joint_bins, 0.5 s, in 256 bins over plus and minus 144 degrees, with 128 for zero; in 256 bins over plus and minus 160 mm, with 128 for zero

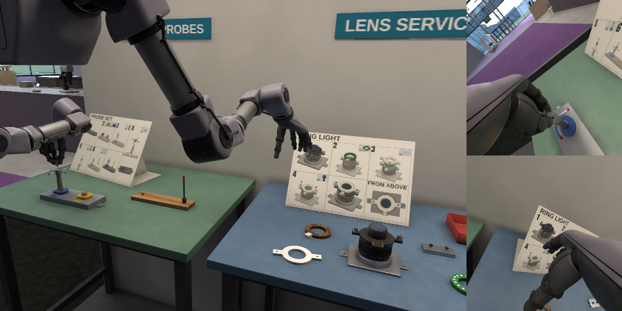R joints 18 18 88 4 -68 25, 585 -427 1120, 7 3 -100, 91 -41 5, 96, tips 15 -12 123, 26 105 124, 5 106 125, -16 106 122, -40 102 103. L joints 0 6 96 -29 -94 87, 392 410 1033, 0 -3 -100, -1 -100 3, 8, tips 15 -33 124, 21 -55 125, 5 -57 125, -12 -43 56, -28 -40 51. Torso joints 716. Base. Camera -449 -623 1399, 90 34 -28, 36 -93 2

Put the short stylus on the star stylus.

128 128 128 128 128 128 255 128 128 128 128 128 128 128 128 128 128 128 128 128 128 128 128 128 127 128 128 129 0 127 130 130 128 126 129 128 127 129 128 128 128 128 128 128 128 128 128 128
